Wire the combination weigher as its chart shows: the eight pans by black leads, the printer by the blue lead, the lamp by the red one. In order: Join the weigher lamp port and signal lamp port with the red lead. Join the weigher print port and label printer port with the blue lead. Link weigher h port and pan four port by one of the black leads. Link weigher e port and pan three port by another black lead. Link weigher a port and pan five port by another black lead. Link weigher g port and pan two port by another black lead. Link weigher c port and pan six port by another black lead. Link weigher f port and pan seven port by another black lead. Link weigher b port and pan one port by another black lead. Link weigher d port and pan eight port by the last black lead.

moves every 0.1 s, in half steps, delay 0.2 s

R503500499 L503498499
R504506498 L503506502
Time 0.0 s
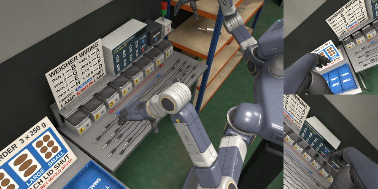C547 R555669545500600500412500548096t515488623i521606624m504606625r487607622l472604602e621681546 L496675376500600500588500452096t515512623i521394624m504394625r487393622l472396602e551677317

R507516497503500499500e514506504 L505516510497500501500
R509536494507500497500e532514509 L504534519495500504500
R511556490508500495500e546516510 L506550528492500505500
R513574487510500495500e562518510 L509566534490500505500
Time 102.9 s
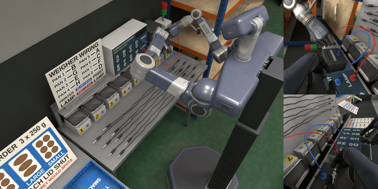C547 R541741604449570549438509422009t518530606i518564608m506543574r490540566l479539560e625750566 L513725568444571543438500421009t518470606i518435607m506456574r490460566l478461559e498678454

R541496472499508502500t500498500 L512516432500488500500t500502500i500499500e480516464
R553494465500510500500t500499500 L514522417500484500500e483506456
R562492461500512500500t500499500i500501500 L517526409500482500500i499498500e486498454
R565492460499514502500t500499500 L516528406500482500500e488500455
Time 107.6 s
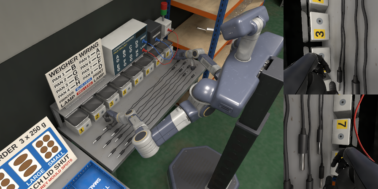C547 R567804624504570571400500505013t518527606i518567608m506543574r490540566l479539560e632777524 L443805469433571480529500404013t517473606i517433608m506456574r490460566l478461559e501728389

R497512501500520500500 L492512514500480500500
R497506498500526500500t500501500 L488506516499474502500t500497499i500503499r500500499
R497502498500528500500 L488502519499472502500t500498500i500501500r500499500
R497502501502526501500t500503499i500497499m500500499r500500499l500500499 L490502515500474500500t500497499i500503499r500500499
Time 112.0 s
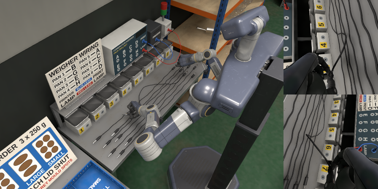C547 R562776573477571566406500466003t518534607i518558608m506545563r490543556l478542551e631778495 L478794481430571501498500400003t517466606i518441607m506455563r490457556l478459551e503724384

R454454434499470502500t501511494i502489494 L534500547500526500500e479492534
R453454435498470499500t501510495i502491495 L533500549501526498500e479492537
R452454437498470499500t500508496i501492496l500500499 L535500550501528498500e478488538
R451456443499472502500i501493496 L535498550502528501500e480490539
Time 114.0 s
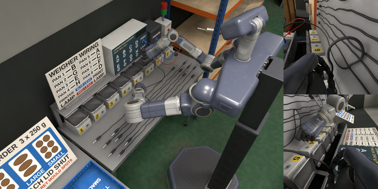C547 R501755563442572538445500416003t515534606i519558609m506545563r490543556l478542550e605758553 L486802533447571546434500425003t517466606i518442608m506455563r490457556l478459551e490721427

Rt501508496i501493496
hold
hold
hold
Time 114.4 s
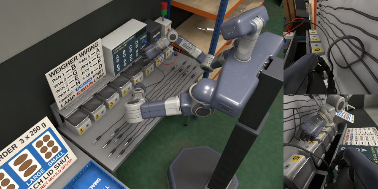C547 R500755563442572538445500417004t518533607i518558608m506545563r490543556l478542550e604758553 L486803533447571546434500425003t517466606i518442608m506455563r490457556l478459551e490721427

hold
R499498502496502495500 L499498502
R495496504492502490500 L496496502502498501500
R492494505493502489500 L494496506503498502500
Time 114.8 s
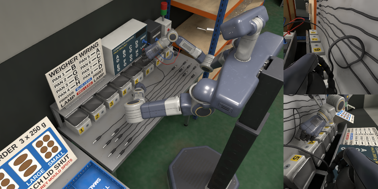C547 R500755563442572538445500417004t517533607i518558608m506545563r490543556l478542550e604758553 L486803533447571546434500425003t517466606i518442608m506455563r490457556l478459551e490721427

R492494505495502492500 L494498506
R492494505498502496500 L492498505501500503500
R494496506 L494498506
R494496506501500503500 L494498506
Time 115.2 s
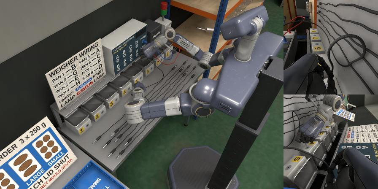C547 R499755564448578535444500417004t517533607i518558608m506545563r490543556l478542550e601754556 L484802534446570547435500424003t517466606i518442608m506455563r490457556l478459551e490722427

R494500506502500504500 L494498506
R495500504 L494498506
R496498502503500502500 L495498504
hold
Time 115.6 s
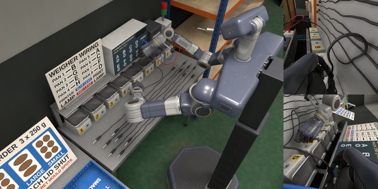C547 R497755565448577536443500418003t517533607i518558608m506545563r490543556l478542550e599753556 L483802536446570547435500424003t517466606i518442608m506455563r490457556l478459551e490722428

hold
hold
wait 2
L504500498
R503498499
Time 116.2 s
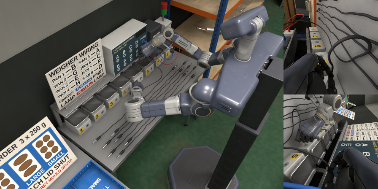C547 R496755566447576537443500418004t518533607i518558608m506545563r490543556l478542550e599753556 L482802536446570547435500424003t517466606i518442608m506455563r490457556l478459551e490722429

hold
hold
R499498502t499508495 L498498503
R497498505 L494498506
R494498506 L491498506
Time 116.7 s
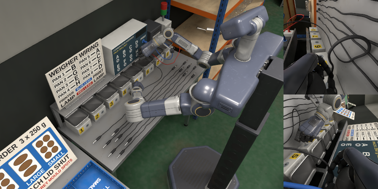C547 R496755566447576537443500418004t517533607i518558608m506545563r490543556l478542550e599753556 L482802536446570547435500424003t517466606i518442608m506455563r490457556l478459551e490722429

R493498507t500509495i502491495 L490498508t500492496i501508496
R494498506t500511494i502490494 Lt500491496i502509495
Rt500509496i502491496 L493500503t500492496i502507496
Rt500503499i500497499 Lt500497499i500503499
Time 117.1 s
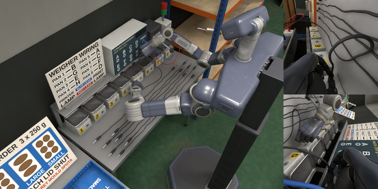C547 R495755567447577537443500418003t517534606i518558608m506545563r490543556l478542550e598752556 L481802537446570547434500424003t518466606i518442608m506455563r490457556l478459551e490722430

Rt500499500i500501500 Lt500501500i499499500
Rt500497501i499502500 Lt500503500i499498500
Rt500496500i500504500 Lt500504501i499496500
Rt500496500i500504500 Lt500504500i500496500
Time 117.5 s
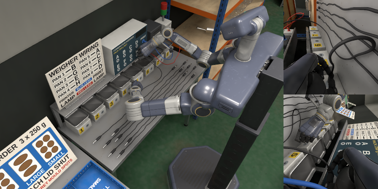C547 R495755567447576537443500418004t518533606i518558608m506545563r490543556l478542550e598752556 L480802538446570547435500424003t518467606i518442608m506455563r490457556l478459551e490722431

Rt500499500i500504500m500499502r500499502l500499501 Lt500501500i500496500m500501502r500501502l500501501
Rm500498506r500499504l501497503 Li500498500m500501506r500502504l500501503
Rt500501500m500498507l500499504 L502498497m500501508r500504505
R509500494502504504500m500499507r500499506l500499503 L508500491500498500500m500501507r500502506l501501506
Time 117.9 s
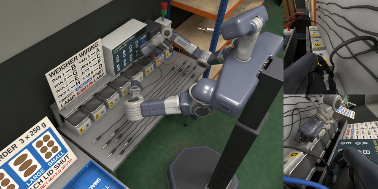C547 R494755567447576537443500418010t517529607i518563608m506545563r490542556l478542551e598752556 L480802538446570547435500424009t518471606i518437608m506456563r490457556l478459551e490722431

R515502491505506508500m500500506l500499506 L517500485498494499500m500500505r500500504l501500504
R519502488506508509500r500500503 L521500482499494497500m500500503r500499503
R519500488506508509500r500500502 L517498485501494498500m500499502r500500502l500500502
R513500491r500500502 L511498490500496500500r500500502
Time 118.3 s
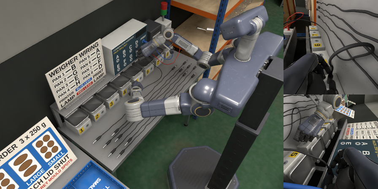C547 R496755567446574539441500419009t517530607i518564608m506543572r490541563l478539555e600754555 L481803536445570545436500423008t518470606i518436608m506457572r490460563l478460557e490722429

R505500496502502501500 Lr500500502
R502500501502500501500
Rr500499501 Ll501501501
hold
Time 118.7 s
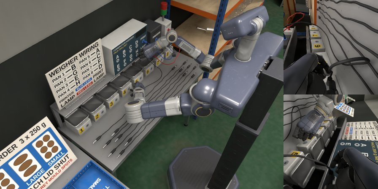C547 R498755565445571544438500422009t517530607i518564608m506543574r490541565l478539559e603758553 L484802534444571544438500421009t518470606i518436608m506456574r490460565l478460559e490722427

Rt500504500i500495500 Lt499496500i500504500
Rt500505500 Lt499495500i500505500
Ri500494500 Li500505500
Li501504500
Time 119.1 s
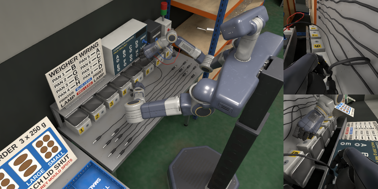C547 R498755565444570544438500421006t517532607i518562608m506543574r490540566l478539559e604758553 L484803534444571544438500421006t518468606i518438608m506456574r490460566l479461560e490722427

Ri500500499 Lt500499500
Rt500499499i501496498 Lt500499500i500502500
Rt501505496i502491495m500500498r500501498l501501499
Rt502511493i503486492m500500497r500500497l501501497 Lt501498498i501504498r500500499l500500499
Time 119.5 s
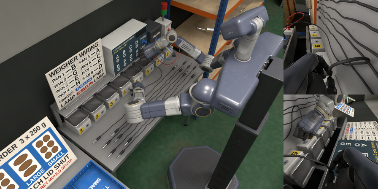C547 R498755565444570544438500421002t517535607i518560608m506543574r490540566l478539559e604758553 L484803534444571544438500421000t517465606i519442608m506456574r490460566l479461560e490722427

Rt502513492i503485491m500500497r500500497 Lt501493496i502508495m500500497r500500497l500500498
R499500502t502515492i503484491m500500497r500500497l501500498 L498498503t501490495i502511494l501500497
R494500506m500500497r500500497l500500498 L494498506t501493497i501509496m500500497r500500497
R491498511m500500497r500500497l500500498 L489498507t501495498i501507497m500500497r500500497l501499497
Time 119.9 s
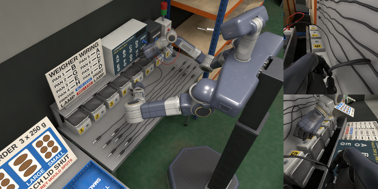C547 R498755565444570544438500421002t518534606i518558608m507543571r490540563l479540556e603758553 L484803534445571544438500421000t518463605i519444607m506456572r490460564l479461558e490722428

R487500513t500514492i503485491m500500497r500500497l500500498 L485498509m500500497
R486502515i502488494m500500497r500500497l500501498 L481498512t500496498i501505497m500500497r500500497l500500498
R484502518t500510495i502490495m500500497l500501498 L478498512t499497499i500504498m500500497r500500497l500500498
R482504522t499509496m500500497r500501498l500501498 L475498513t498498500m500500497l500500498
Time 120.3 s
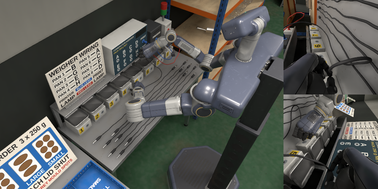C547 R497755566444571543439500421000t519536605i519555606m507543567r490540560l479540554e602757553 L483802535445571544438500422000t519463605i519445608m507456568r490460561l479460555e490722429

R483506523t499508497i501491496m500501498 L473498514i500503499r500499498l500499499
R486506522t499507497i502492497l500501499 L469498511i501504499m500499498l500499499
R488506523i501493497m500501499r499501499l500501499 L468498510t499496499
R489504521t499506498m500501499 L470496510i501505499r499499499l500499499
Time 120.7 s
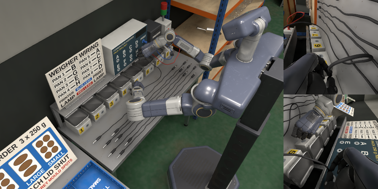C547 R495754567444570543439500421000t520536605i519555606m507544564r490541557l478541552e601756554 L482803536446571544437501422000t519464605i519445607m507456565r490459558l479460553e490722431

R488504519t498505498r500501499 L479496511m500500499l500499499
R488506516i501493498r500502499 L481496512r500499499
R490506512 L480498509i500504499m500500499r500499499
R492508514 Lt498497499
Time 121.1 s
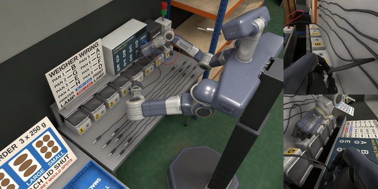C547 R494754568444571543439500421000t520536604i519555606m507545563r490542556l478542551e600755554 L481803537445571544438501422000t520464605i520446607m507455564r490458557l478459552e490722432

R493508515 L482500503i500503499m500500501r500499500
R498508511 L488500500t498498500r500500501l500501501
R503508507 L495498497i500502500m500501503r500500502l501501502
R508506503 L501498494r500501502
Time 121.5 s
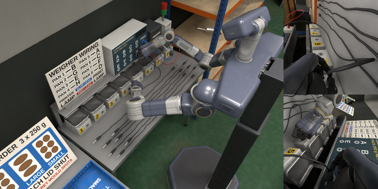C547 R494754568444570544439500421000t520536604i519554606m507545563r490543556l478542551e600755554 L480803537445571544438501422000t519464605i519445607m507455564r490457557l478458551e490722432

R513506499t499504498i501495498 L505498492t499499500
R511506497t500501499i500498499 L505496492t500501500i500500499m500500503r500500502l500500502
Rt502498500i500500499 Lt500505502i499495499m500500502r500502503
Rt502497501i500502499 Lt500507502i499492499m500500507r500503504l500501505
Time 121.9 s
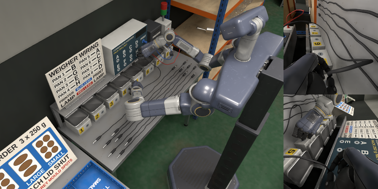C547 R495755567444570544438500421000t517537604i519555607m507545563r490543556l478542551e601756554 L481803537445571544438500421000t518463606i519445609m507456566r490458559l479459553e490722430

Rt501495500i500503499 Li499492499r500502504
Rt500495501i499504499 Lt500503499r500500502l500501504
Rt499496501i499506501m500499505r500498504l500498504 Li500499500r500500502
Rm500499506r500499503l500499503 Lr500500502
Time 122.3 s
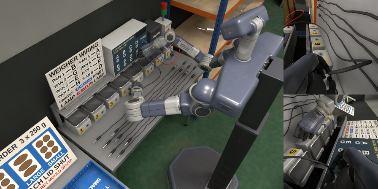C547 R496755567444570544438500421004t519533605i519558606m507545563r490543556l478542551e602757553 L481802536444571544438500421008t518470608i518436607m507456573r490461564l479461558e490722430

R504496498t499499501m500500506r500498507l501498506 L503498499r500500502
R505490496m500500506r500499504l501500503 L504492498r500499501
R508482495m500500505r500500504l500500503 L509484494
R516472493t499500500m500499504r500500502l500500502 L514472485
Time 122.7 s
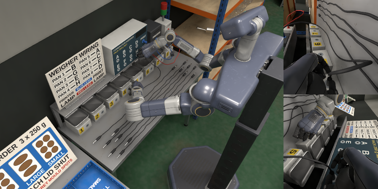C547 R496755567444570544438500421009t518530606i518563607m507544569r490541561l478540556e602757553 L481802536444571544438500421009t518470606i518436608m507456574r490461566l478461560e490722430

R528464489i500501500r500500502 L519464474
R540460485 L522460462
R546460484r500500502l501500501e516496512 L525460457
R542466486r500499501 L522466462
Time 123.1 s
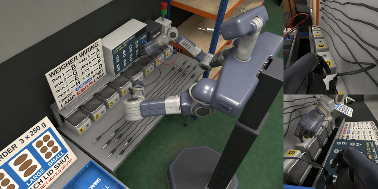C547 R500749565444570544438500421009t518530606i518564607m507543574r490541564l478540558e602756554 L484796532444571544438500421009t518470606i518436608m507456574r490460566l478461560e489716426

R531474489r500499501 L515476472
R515486495l500499501 L508488486
hold
hold
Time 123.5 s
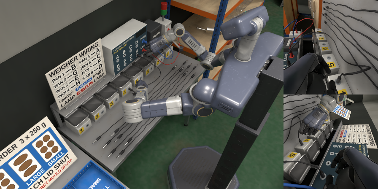C547 R508742563444570544438500421009t518530606i518564607m507543574r490540566l479540559e606756556 L488790525444571544438500421009t518470606i518436608m507456574r490460566l478461560e488710419

hold
hold
hold
hold
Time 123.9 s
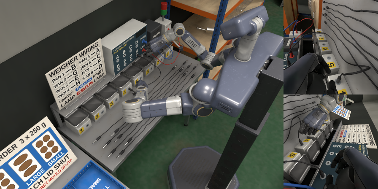C547 R508742563444570544438500421009t518530606i518564607m507543574r490540566l479539560e605756556 L488790525444571544438500421009t518470606i518436608m507456574r490460566l478461560e488709419

L501498498
R504500498
R512498496500502500500 L504496490500498500500
R524496492500504500500t500499500 L506492480500494500500t500501500i500499500
R544496483500508500500 L508486460500490500500
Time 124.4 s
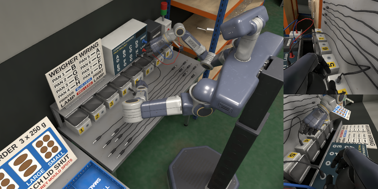C547 R508742563444570544438500421009t517530606i518564607m507543574r490540566l479539560e606756556 L488790524444571544438500421009t518470606i518436608m507456574r490460566l478461560e488709419

R561496474500512500500t500498500i500501500 L510482443500486500500t500502500i500498500
R575494467500514500500 L514478429500482500500
R587494463500516500500t500498500i500502500 L515476420500480500500t500502500i500498500m500500501e516486430
R591494465500518500500 L505478416500478500500e521486428
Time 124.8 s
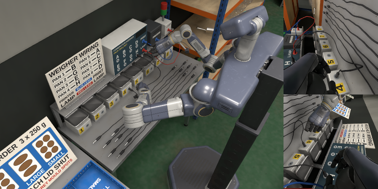C547 R519741559447570548433500426010t517529606i518565607m507543574r490540566l479539560e610760554 L490786514441571539446500416011t518472606i518435608m507456574r490460566l478461560e489708411

R588498473498520499500 L492482419500476500500
R578510488499520497500 L478490422499476502500
R567526502499520497500 L465498424499478502500
R556546521500522500500 L454502426500478500500
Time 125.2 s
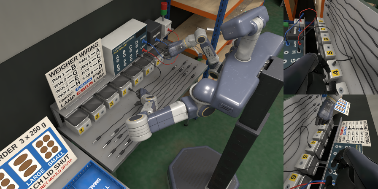C547 R538741553454570554423499436013t518528606i518566607m507543574r490540566l479539560e618767547 L489782496435571528461501408013t518473606i518433608m507456574r490460566l478461560e494706394

R546562536500524500500 L449504428498476499500
R540570546501526498500 L446508428498476499500
R536574551501526498500 L444512432500476500500
R535576550500526500500 L444512432500476500500
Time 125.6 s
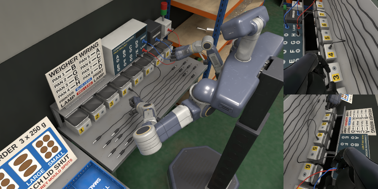C547 R550752558464570561413499450013t518527606i518566607m507543574r490540566l479539560e628775529 L478783479431571516478500403013t518473606i518433608m507456574r490460566l478461560e502706380

R535576550500526500500 L446510431500476500500e530500471
R535576553500526500500 L446510431499476502500
R534576555500526500500 L444510432499476502500
R534574555501526498500 L442510438500478500500
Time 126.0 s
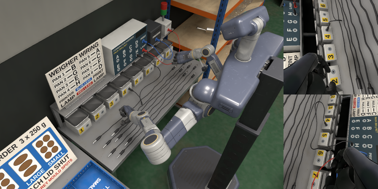C547 R557769570477571567405499468013t518527606i518566607m507543574r490540566l479539560e631779504 L466786463430571503496500400013t518473606i518433608m507456574r490460566l478461560e510707371

R531572552501524498500 L443512443500478500500
R518568554502522501500 L441522458500480500500
R503562556502520501500 L440530474500482500500
R486554560500518500500 L437538491499484502500
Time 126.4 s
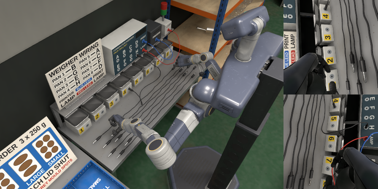C547 R564785582491571570401500487013t518527606i518566607m507543574r490540566l479539560e630777493 L453789449430571491513500401013t518473606i518433608m507456574r490460566l478461560e515708367

R472548560499516502500 L435540502499486502500
R466540554501514503500 L444536507500488500500
R468532544502510501500 L454530506500490500500
R478522531502508501500 L467522503499492502500
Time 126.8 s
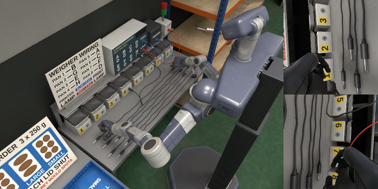C547 R561798595500571571400500500013t518527606i518566607m507543574r490540566l479539560e631778500 L438798447432571483524500403013t518473606i518433608m507456574r490460566l478461560e510716372

R486512519 L480512502
R494504510500502500500 L492504502502498501500
hold
L503498499
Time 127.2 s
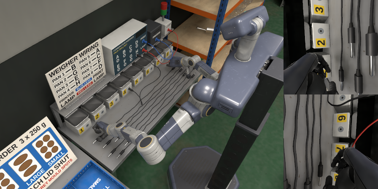C547 R556802601504570571400500505013t518527606i518566607m507543574r490540566l479539560e631779509 L431802448433571479529500404013t518473606i518433608m507456574r490460566l478461560e507721378

hold
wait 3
L503498502
hold
L502498501
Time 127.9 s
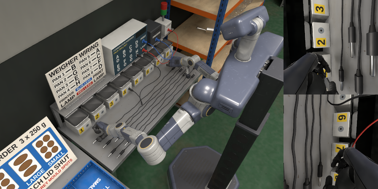C547 R556802602504570571400500506013t518527606i518566607m507543574r490540566l479539560e631779510 L431802448433571480529500404013t518473606i518433608m507456574r490460566l478461560e507722378

hold
hold
R502508501 L502506501
R502518501 L502516504
R499526502 L502524504
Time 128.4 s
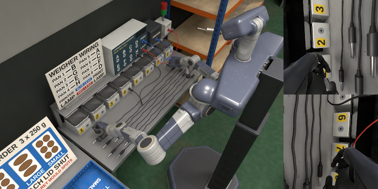C547 R556802602504570571400500506013t518527606i518566607m507543574r490540566l479539560e631779510 L431803448433571480529500404013t518473606i518433608m507456574r490460566l478461560e507722378

R498530503499504502500 L502528504500496500500e499526513
R494522506499512502500 L502522504500488500500
R490514508500520500500 L503514502499480502500
R486506508500526500500 L504504500499474502500t500497499i500503499m500500499r500500499l501500499
